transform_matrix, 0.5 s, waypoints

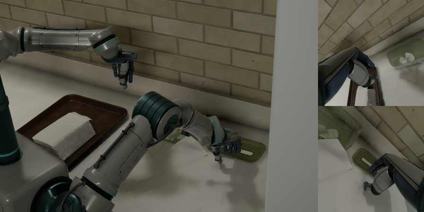R 705 -119 24, 12 3 -99, 97 20 13, 36, tips 15 22 122, 21 73 123, 4 73 123, -12 74 120, -28 75 107. L 590 186 240, 0 0 -100, -88 -47 0, 22, tips 15 -29 121, 21 -66 123, 4 -66 122, -13 -67 119, -28 -68 108. Camera -380 -960 1079, 59 61 -53, 69 -72 -6
right matrix: -0.203 0.972 0.122 0.705 0.979 0.201 0.029 -0.119 0.004 0.125 -0.992 0.024; gripper: 0.036; thumb: 0.015 0.022 0.122; index: 0.021 0.073 0.123; middle: 0.004 0.073 0.123; ring: -0.012 0.074 0.120; little: -0.028 0.075 0.107
left matrix: 0.471 -0.882 -0.001 0.590 -0.882 -0.471 0.004 0.186 -0.004 -0.001 -1.000 0.240; gripper: 0.022; thumb: 0.015 -0.029 0.121; index: 0.021 -0.066 0.123; middle: 0.004 -0.066 0.122; ring: -0.013 -0.067 0.119; little: -0.028 -0.068 0.108

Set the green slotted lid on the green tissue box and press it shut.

right matrix: -0.202 0.979 0.013 0.737 0.966 0.197 0.165 -0.084 0.159 0.046 -0.986 0.066
left matrix: 0.471 -0.882 0.000 0.590 -0.882 -0.471 0.005 0.186 -0.004 -0.002 -1.000 0.241
